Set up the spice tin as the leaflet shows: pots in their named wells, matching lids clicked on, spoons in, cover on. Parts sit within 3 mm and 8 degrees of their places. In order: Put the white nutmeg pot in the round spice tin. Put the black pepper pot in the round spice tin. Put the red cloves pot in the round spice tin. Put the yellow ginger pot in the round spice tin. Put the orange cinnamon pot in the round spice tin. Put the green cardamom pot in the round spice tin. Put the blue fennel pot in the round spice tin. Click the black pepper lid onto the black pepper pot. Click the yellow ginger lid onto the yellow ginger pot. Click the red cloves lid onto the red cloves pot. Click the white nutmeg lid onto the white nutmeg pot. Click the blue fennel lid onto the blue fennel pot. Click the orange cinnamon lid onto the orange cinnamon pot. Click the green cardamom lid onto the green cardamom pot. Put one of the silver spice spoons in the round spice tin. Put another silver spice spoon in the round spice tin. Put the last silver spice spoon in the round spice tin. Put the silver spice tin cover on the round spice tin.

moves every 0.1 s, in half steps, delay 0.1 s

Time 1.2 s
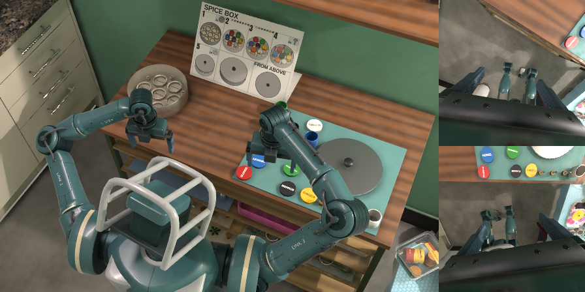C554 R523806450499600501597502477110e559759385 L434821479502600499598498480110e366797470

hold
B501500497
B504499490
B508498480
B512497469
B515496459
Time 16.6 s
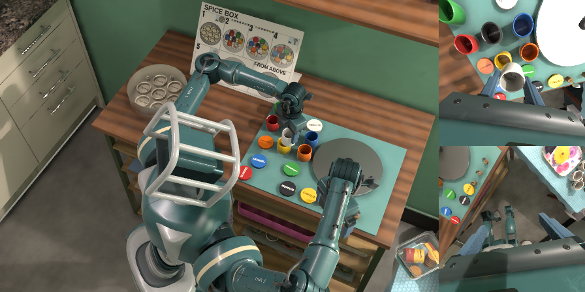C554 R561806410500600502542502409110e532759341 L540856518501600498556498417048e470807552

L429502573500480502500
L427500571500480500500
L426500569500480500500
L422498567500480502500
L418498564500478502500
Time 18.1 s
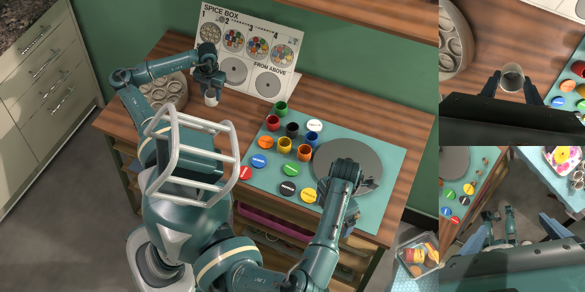C554 R561806410500600502542502409110e532759341 L473857562501600499593498463048e402819545

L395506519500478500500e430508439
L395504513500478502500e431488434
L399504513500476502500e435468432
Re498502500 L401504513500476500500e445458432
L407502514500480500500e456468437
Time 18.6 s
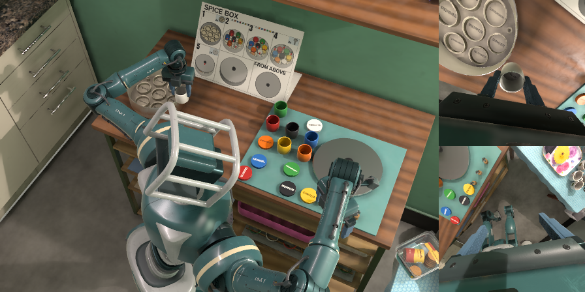C554 R561806410500600502542502409110e532759341 L445858567502600499599498483048e383819528

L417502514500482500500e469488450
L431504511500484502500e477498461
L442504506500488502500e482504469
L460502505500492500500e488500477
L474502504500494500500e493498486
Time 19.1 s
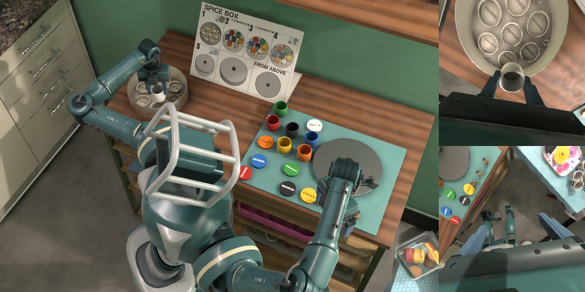C554 R561805410500600502542502409110e532758341 L424859570501600499600498499048e375815515

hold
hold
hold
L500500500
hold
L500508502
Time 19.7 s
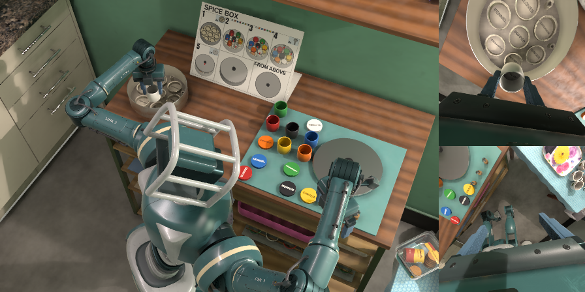C554 R561806410500600502542502409110e532759341 L421859570502600499600499502048e374815513

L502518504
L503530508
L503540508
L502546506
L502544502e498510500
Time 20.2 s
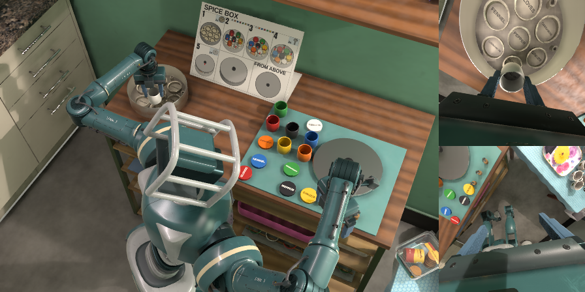C554 R561806410500600502542502409110e532759341 L421867572501600499600499502048e375815514

L500534500e498512498
L500524500
L500512500
hold
hold
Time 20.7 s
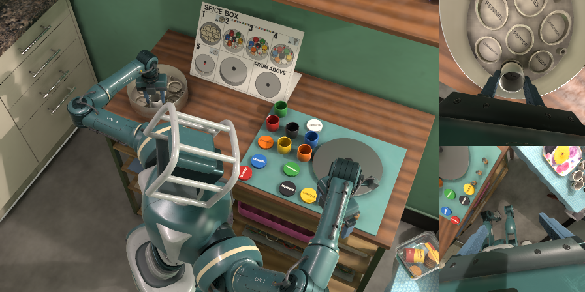C554 R561806410500600502542502409110e532759341 L422874572502600499600498502048e375817514

L500504500
L500508502
L500516502
L498520500
L500516500
